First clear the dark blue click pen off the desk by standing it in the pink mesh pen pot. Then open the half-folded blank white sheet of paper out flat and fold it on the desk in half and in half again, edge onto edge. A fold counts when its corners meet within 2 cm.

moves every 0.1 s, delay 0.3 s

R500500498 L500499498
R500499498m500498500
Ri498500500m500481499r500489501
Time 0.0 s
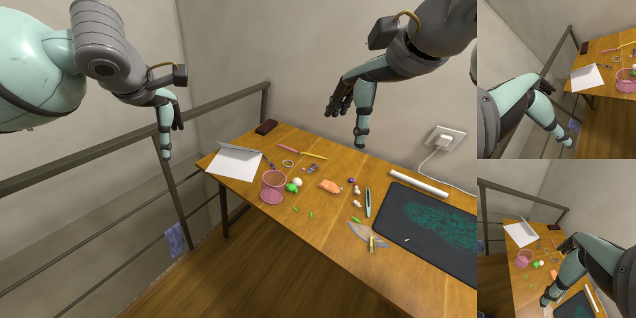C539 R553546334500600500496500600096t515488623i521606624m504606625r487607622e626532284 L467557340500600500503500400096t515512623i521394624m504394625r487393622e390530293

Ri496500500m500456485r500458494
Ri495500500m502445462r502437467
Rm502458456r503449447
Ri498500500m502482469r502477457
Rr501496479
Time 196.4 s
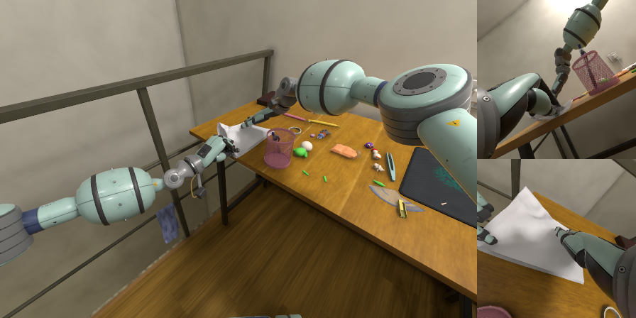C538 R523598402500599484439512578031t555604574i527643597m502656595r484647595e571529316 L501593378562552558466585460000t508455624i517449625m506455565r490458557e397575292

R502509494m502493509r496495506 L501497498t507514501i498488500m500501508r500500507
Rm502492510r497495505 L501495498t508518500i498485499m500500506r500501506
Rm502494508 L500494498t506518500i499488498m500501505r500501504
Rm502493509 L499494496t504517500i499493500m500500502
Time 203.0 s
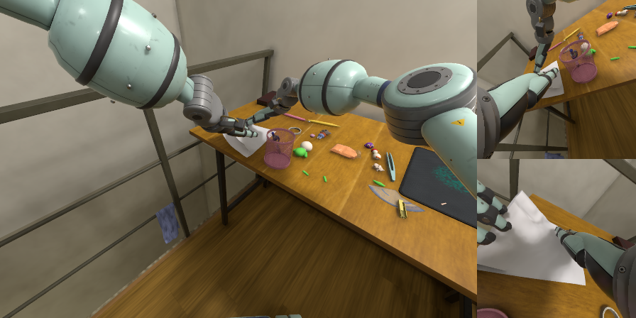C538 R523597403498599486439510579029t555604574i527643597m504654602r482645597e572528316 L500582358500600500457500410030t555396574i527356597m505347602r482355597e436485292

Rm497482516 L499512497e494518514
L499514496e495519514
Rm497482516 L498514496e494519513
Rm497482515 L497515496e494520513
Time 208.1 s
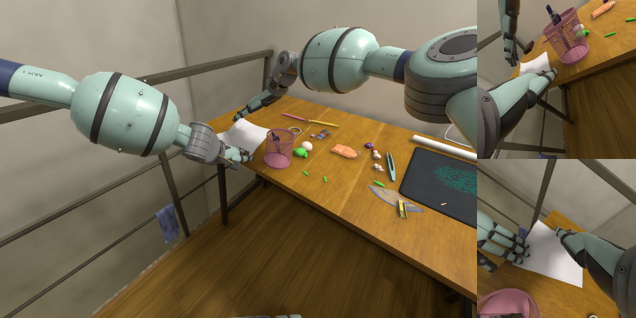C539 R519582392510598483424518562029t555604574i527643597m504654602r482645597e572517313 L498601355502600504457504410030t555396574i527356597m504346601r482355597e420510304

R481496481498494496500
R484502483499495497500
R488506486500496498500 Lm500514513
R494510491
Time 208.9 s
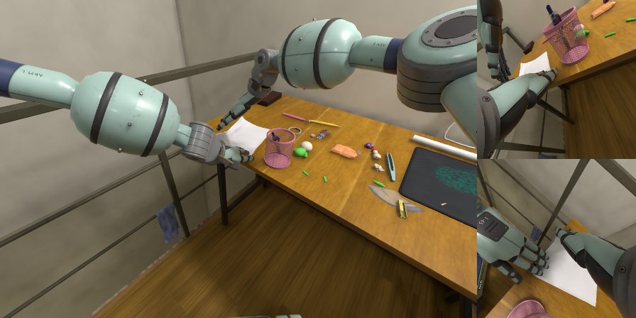C539 R508582381519597482418526551029t555604574i527643597m504654602r482645597e567514313 L498601356502600504457504410030t555396574i527356597m504346601r482355597e420510304

R500511498
R500511497
R500511498
R500510498 Lm500514514
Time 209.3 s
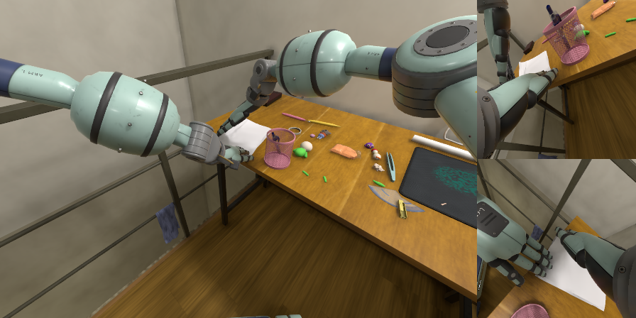C539 R507588381519596482417526550029t555604574i527643597m504654602r482645597e567516314 L498601356502600504457504410030t555396574i527356597m504346601r482355597e420510304

R501510498
R501510498m500499500
R502510498 Lm500515514
R502511497
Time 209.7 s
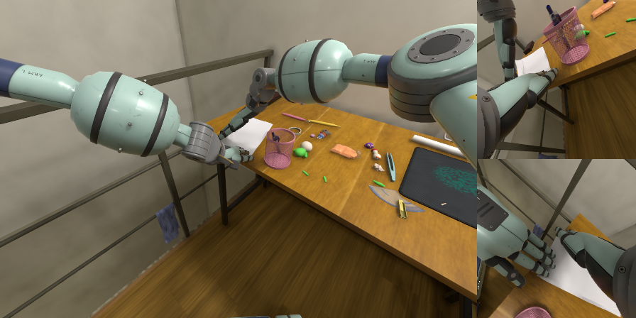C539 R507592381519597482417525550029t555604574i527643597m504654602r482645597e567518314 L498601356502600504457504410030t555396574i527356597m504346601r482355597e420510304

R501511497m500498503
R501511497m499497504
R501511497m499496505
Rm499495506
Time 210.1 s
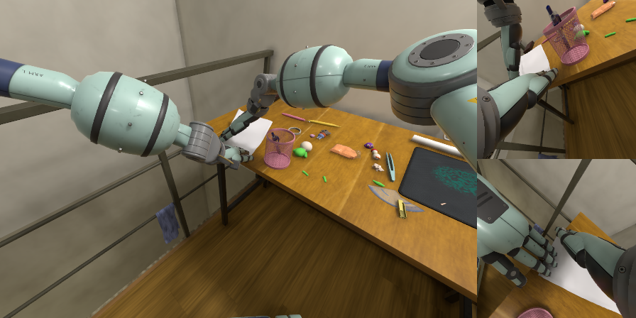C538 R507594381517597483417523551030t555604574i527643597m505656598r482645597e569519314 L498601356502600504457504410030t555396574i527356597m504346602r482355597e420511304

Rm499494507r500499501 Lm502514513
Rm499494508
Rm499493509
hold
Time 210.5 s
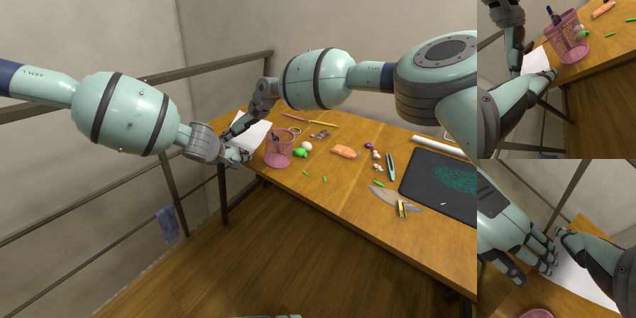C538 R507595381515598485417521551031t555604574i527643597m505656598r482645597e570519315 L498601356502600504457504410030t555396574i527356597m503347602r482355597e420511304

Rm498492509
hold
R501508498m498491509
R501506498m498491509
R501502498m498491510 Lm502514513
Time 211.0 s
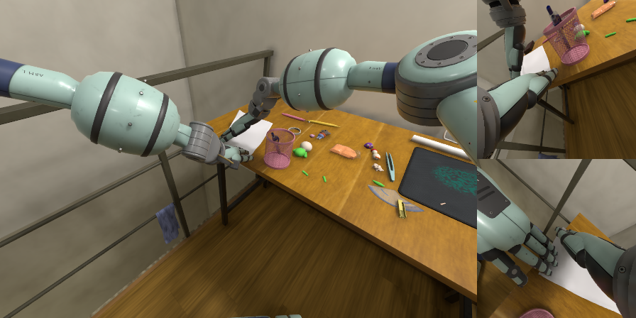C538 R507595381514598485417520551030t555604574i527643597m505655600r482644597e571519314 L498601356502600504458504410030t555396574i527356597m504347602r482355597e420511304

R502496497
R502490498m499491510 Lm502514512
R503484500
R504480504500501499500
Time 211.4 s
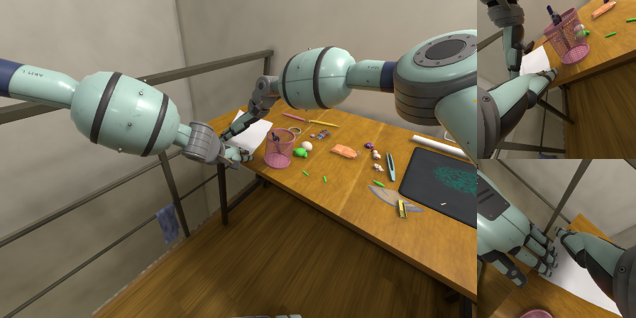C538 R507594381516597484417522551029t555604574i527643597m504653602r482644597e570519314 L498601356502600504458505410030t555396574i527356597m504347602r482355597e420510304

R506480510501503501500m501504496 Lm501515513
R509484514501504502500m501507493
R511492517502504502500m501506493 Lm501515514
R511500517502504502500
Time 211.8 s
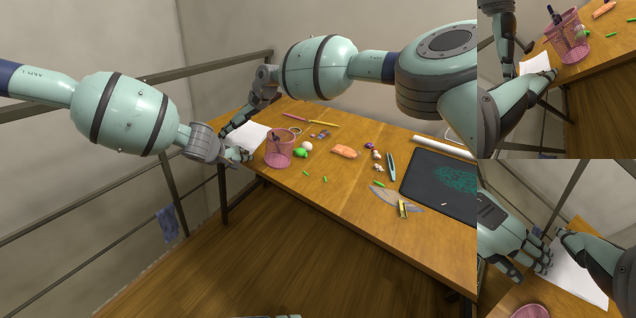C539 R509587383517597483418523552026t555604574i527643597m503647609r482644597e569516313 L498601356502600504458505410029t555396574i527356597m505347602r482355597e420510304

R509508512m500501498
R506512507501501501500
R503513503
R502513500
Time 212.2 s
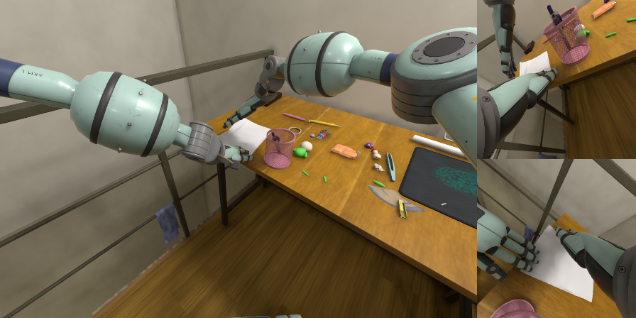C539 R513586390513598484420520557029t555604574i527643597m504653602r482644597e568520314 L498601356502600504458505410029t555396574i527356597m505347602r482355597e420510304

R501512498
R500511498
R500510498
R501510498
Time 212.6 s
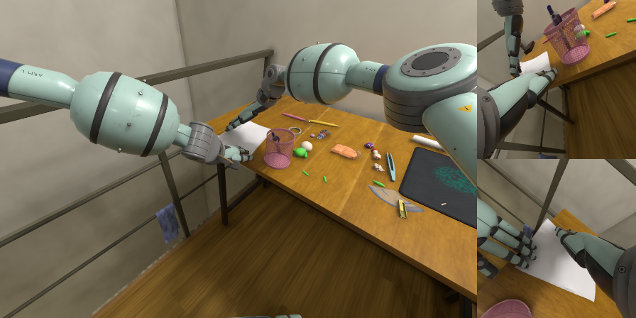C539 R513591391512598485420519557029t555604574i527643597m504653602r482644597e568523315 L498601356502600504458505410029t555396574i527356597m505347602r482355597e420510304

R502510497m500499502 Lm501515514
R502511497
R502511497m499497504r500500501 Lm501515514
R502511496 Lm501514514
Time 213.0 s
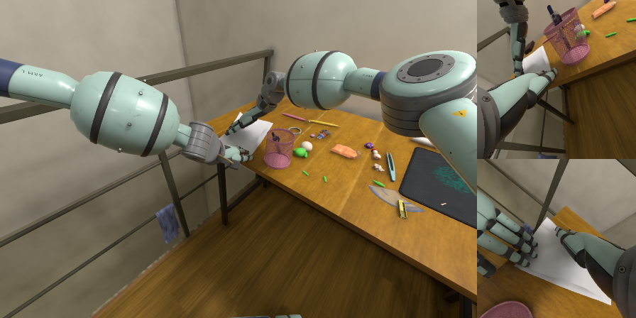C538 R513595392512598486420518557030t555604574i527643597m505655599r483645597e569525316 L498601356502600504458505410030t555396574i527356597m505347602r482355597e420511304

R502511496m499496506
R502511497m499495507r499499501
Ri500499502m499494508 Lm501513513
Rm498493508 Lm501514514
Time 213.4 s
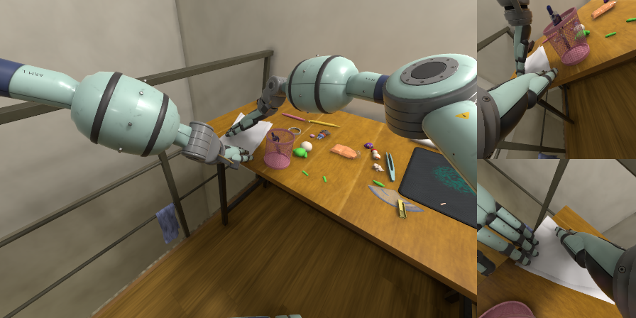C538 R514597392510599487420515557031t555604574i527644595m505657598r483646597e571526316 L498601356502600504458505410030t555396574i527356597m504347602r482355597e420511304

Ri499498502m498493508r499499501 Lm502515514
Ri499500500m498492508 Lm502516515
Ri499500500 Lm502517515
Ri499498501m498491509 Lm502516514
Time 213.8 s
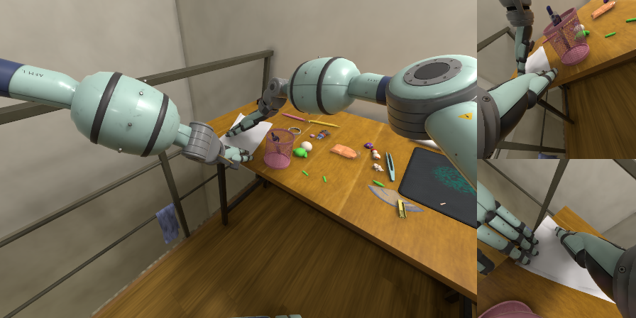C538 R514597392509599488419514557031t555604574i527644597m505656599r482645597e572526316 L498601356502600504458505410030t555396574i527356597m504347603r482355597e420511304

Lm502515513
Rm498490511 Lm502513512
Ri500499501 Lm502513511
R502507496m497489512
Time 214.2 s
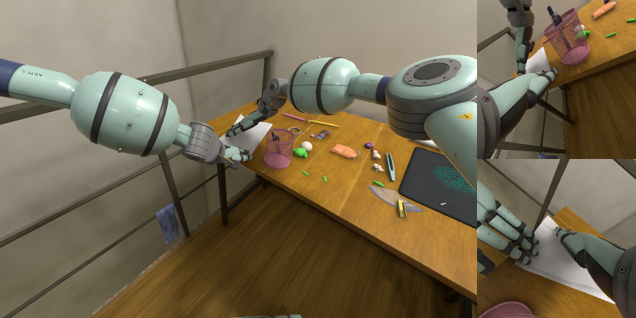C538 R513597392508599488419514557030t555604574i526643597m505656598r482645598e571526316 L498601356502600504458505410029t555396574i527356597m504347603r482355597e420511304

R502505496
R502501496m498488513
R503495497i501500501m498488513 Lm501514513
R503489497i501501500m499488512r501500499 Lm501515514
R502484498497502497500i500501499
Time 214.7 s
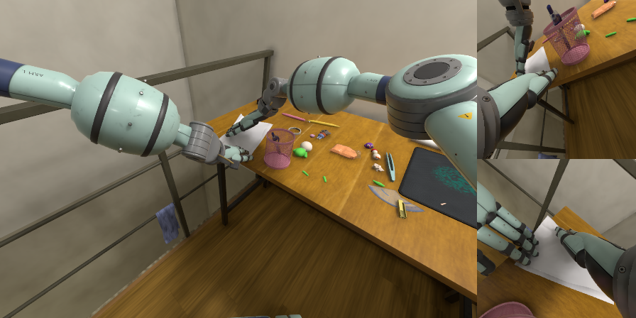C538 R513596392509599488419514557030t555604574i526642597m504655599r482645598e571525316 L498601356502600504458504409030t555396574i527356597m505347601r482355597e420511304

R502480500498504499500m500495505
R502477503499506500500m501504496
R503479506500508501500m501509492
R503482509500511502500m501508492
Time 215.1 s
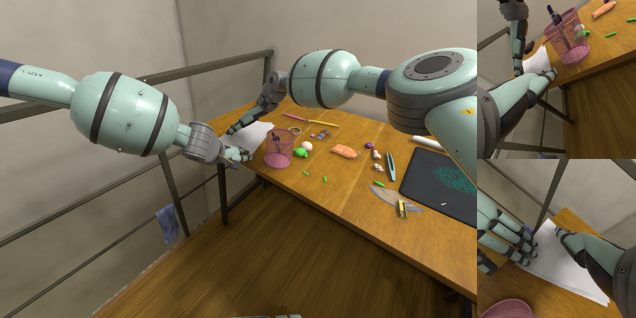C539 R514591391511598485421518558024t555604574i527643597m503644611r483644597e569522315 L498601356502600504458505410029t555396574i527356597m505347602r482355597e420510304

R503488512501513503500m501505495
R503495512502514503500m501502497 Lm500515514
R503499511502513503500
R502500507501510502500
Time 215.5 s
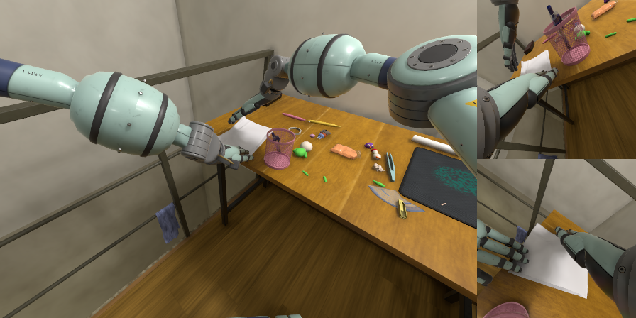C539 R515583395507598483429517568028t555604574i526643597m504652604r483645597e568520315 L498601356502600504458505410029t555396574i527356597m505347602r482355597e420510304

R501501504501506501500 Lm501514514
R501501500
Lm501513513
hold
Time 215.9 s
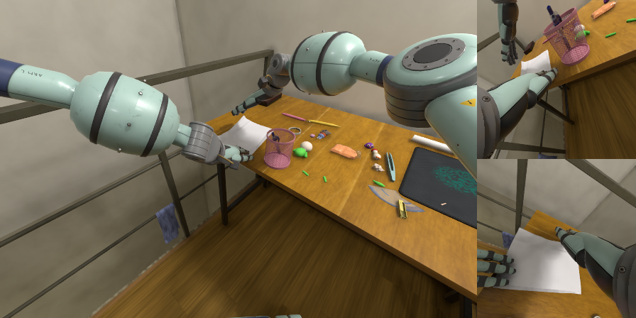C539 R515583400500599484440513579029t555604574i526643597m504653602r483645597e567520315 L498601356502600504458505410029t555396574i527356597m504347602r482355597e420510304

Lm501514513
R501501498
R503503499500498500500
R506507500501496501500 Lm501512511
R511511502502494501500
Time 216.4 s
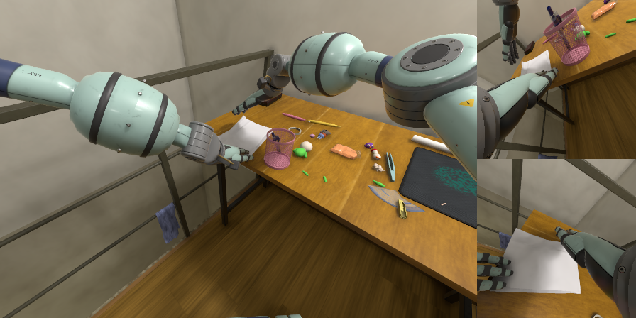C538 R516583401500599485441512580029t555604574i526643597m504653602r483645597e567520315 L498601356502600505458505410029t555396574i527356597m504347603r482355597e420510304

R513513503502494501500
R511514502501494501500
R508514501501495501500 Lm501512511
R505514500
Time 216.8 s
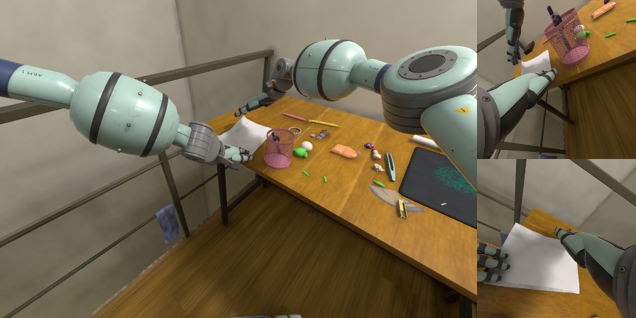C538 R519587403500599487435510575029t555604574i526643597m504653602r483645597e569525316 L498601356502600504458505410029t555396574i527356597m504347603r482355597e420511304

R503513499
R501511497 Lm501511511
R501511497
R501510497
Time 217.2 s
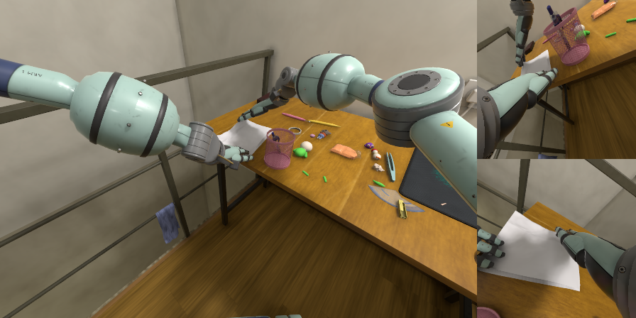C539 R521593405499599487432509572029t555604574i526643597m504653602r483645597e568531317 L498601356502600504458505410029t555396574i527356597m504347602r482355597e420510304

R500510496
R501510495
R502509495
R502510495m499498503
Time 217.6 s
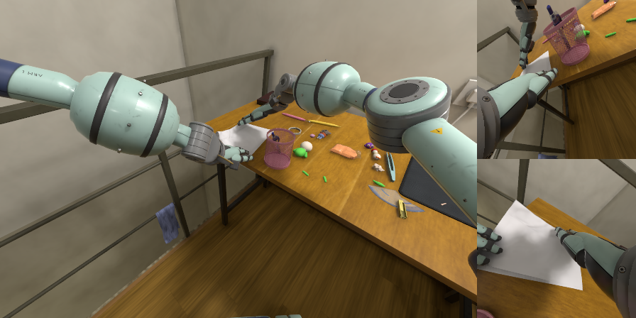C538 R521597405499599487432509572029t555604574i526643597m505654601r483645597e567534317 L498601355502600504458505410030t555396574i527356597m504347602r482355597e420511304

R502511495m498497504
R502510495m497496506 Lm501512512
R502510494m496495507r499500501
Rm495494508r499499502
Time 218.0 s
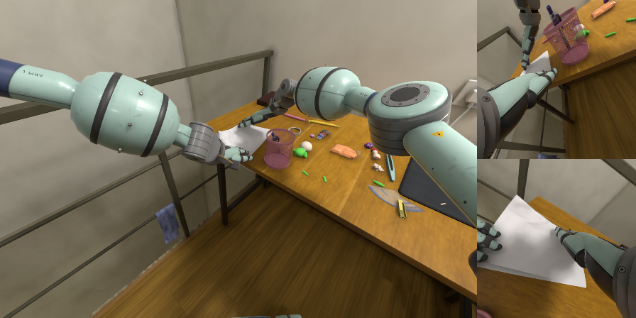C538 R522599406498599490431506573031t555604574i526643597m507657597r483645596e569535318 L498601356502600504458504410030t555396574i527356597m504346601r482355597e420511304

Rm494492509
Rm493492509 Lm501513513
Rr498499502
Rm492491509 Lm501514513
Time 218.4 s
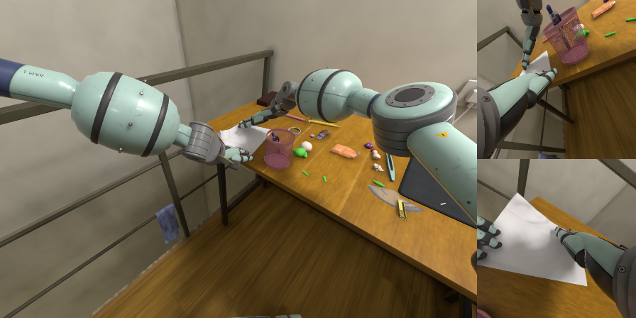C538 R522600406497600491431504572031t555604574i526643597m508657598r483646597e570535317 L498601356502600504458504410030t555396574i527356597m504346601r482355597e420511304

Rm492490510r499498502
Rm492490510r499500500
Rm492490510r499499500
Rm492489511r499498502
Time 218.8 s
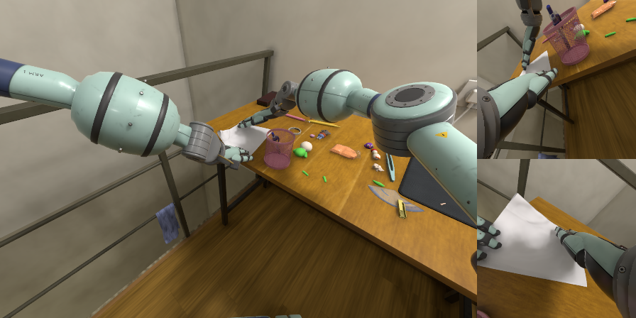C538 R522600406497600492431504572030t555604574i526643597m506656599r482645597e570535317 L498601356502600504458504410030t555396574i527356597m504346601r482355597e420511304

Rm492489512
Rm493490510
Rm493490511r501499502
Rm493489512 Lm501514513
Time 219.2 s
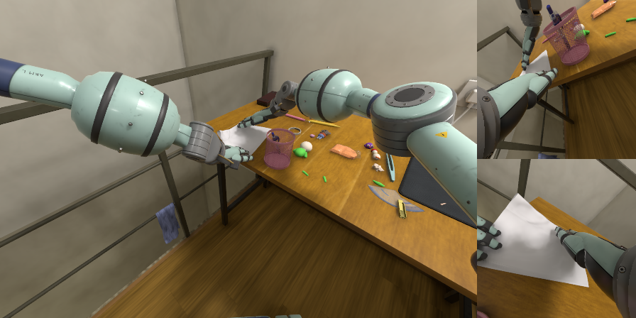C538 R521599406497600492431504572030t555604574i526643597m505655599r481645597e570535317 L498601356502600504458504410030t555396574i527356597m504346601r482355597e420511304

Rm493489512
Rm492488512r501499501
Rr500499500 Lm502514514
Lm502515514
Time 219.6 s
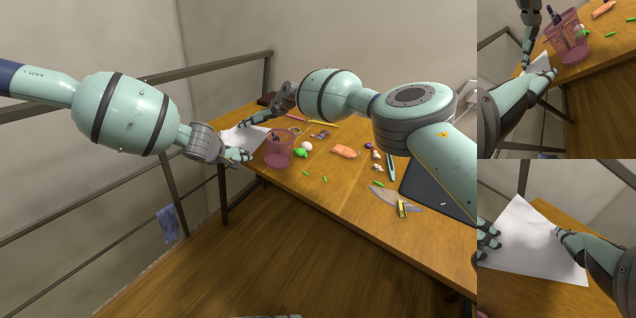C538 R521599406497600492431504572030t555604574i526643597m505655600r482645598e570535317 L498601356502600504458504410030t555396574i527356597m504346601r482355597e420511304

Rm492487512r501498500
hold
Rr501500497 Lm501515514
Rm492487512r501502496
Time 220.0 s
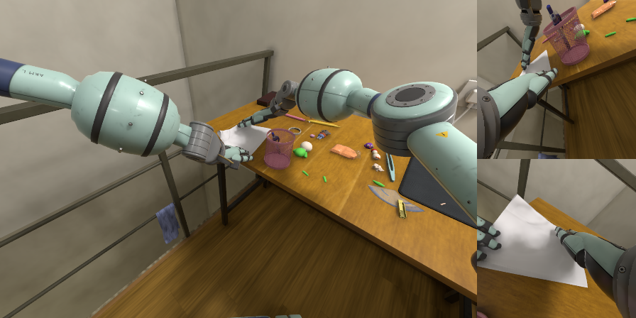C538 R521599406497600492431503572030t555604574i526643597m505654601r482644599e570535317 L498601356502600504458504410030t555396574i527356597m505346601r482355597e420511304

R502509493r500502497
R501508493495500496500m492486513r500502500 L499507496e505509505
R497507493495499496500r499501501 Le502511505
R491506493494498496500m493487513r500500502 L499506496e501512505
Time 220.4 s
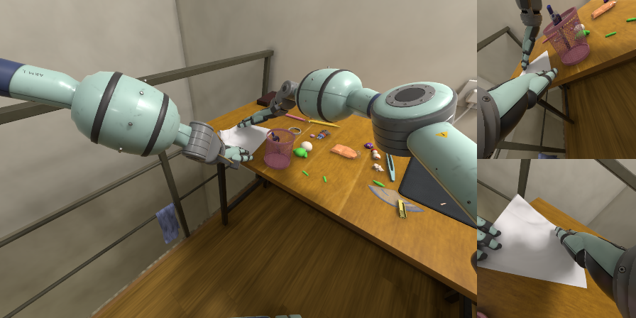C538 R521599406496600492431503572030t555604574i526643597m504654601r483644596e570535317 L498601356502600504458504410030t555396574i527356597m504347602r482355597e420511304

R485506490494496495500m495487512r500499501 L499506496496500502500e502511505
R484509486494496495500
R490512485494497496500m497491508
Rm501492507
